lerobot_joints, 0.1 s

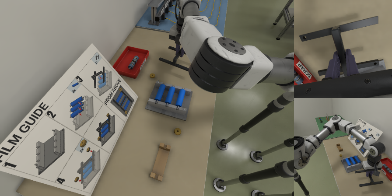R joints -37 107 91 115 75 83 -155, 651 -165 104, 0 0 -100, -98 22 0, 13. Torso joints 602. Base. Camera 590 429 576, 22 -52 -82, -94 -33 -4
{"j1.pos": -36.5, "j2.pos": 106.5, "j3.pos": 90.6, "j4.pos": 114.9, "j5.pos": 75.3, "j6.pos": 82.7, "j7.pos": -154.7, "grip.pos": 12, "t1.pos": 602.4, "forward.pos": 0.0, "left.pos": 0.0, "turn_left.pos": 0.0}

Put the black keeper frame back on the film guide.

{"j1.pos": -41.3, "j2.pos": 106.8, "j3.pos": 88.3, "j4.pos": 116.7, "j5.pos": 74.3, "j6.pos": 84.2, "j7.pos": -153.6, "grip.pos": 0, "t1.pos": 600.6, "forward.pos": -0.1, "left.pos": 0.1, "turn_left.pos": 0.0}
